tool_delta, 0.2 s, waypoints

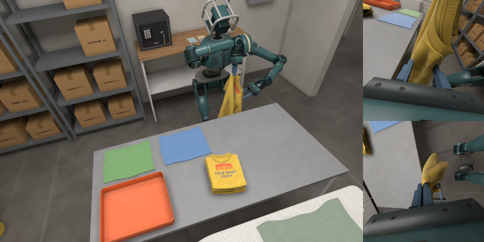R 289 747 1244, -6 96 -28, -30 26 92, 3. L 365 942 1255, -89 37 -27, -29 0 96, 50. Base. Camera 1818, -6 68 73, 100 9 0

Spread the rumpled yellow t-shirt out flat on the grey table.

R500500500500500500498 L500500500500500500460 B500500500
